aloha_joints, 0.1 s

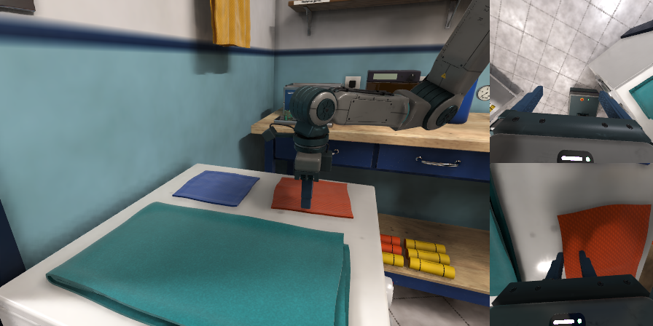R joints 1 22 97 19 -100 42, 447 -401 879, -5 -6 -100, -64 -76 8, 30. L joints 48 0 68 0 -116 0, 725 240 1109, 0 0 -100, 0 -100 0, 110. Torso joints 940. Camera 787 48 1167, -37 -86 -34, -92 40 -2
[0.838, 0.000, 1.183, -0.001, -2.019, 0.000, 1.00, 0.014, 0.392, 1.695, 0.333, -1.752, 0.737, 0.27, 0.940]

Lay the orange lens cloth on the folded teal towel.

[0.838, 0.000, 1.183, -0.001, -2.019, 0.000, 1.00, 0.014, 0.390, 1.692, 0.331, -1.749, 0.735, 0.27, 0.940]
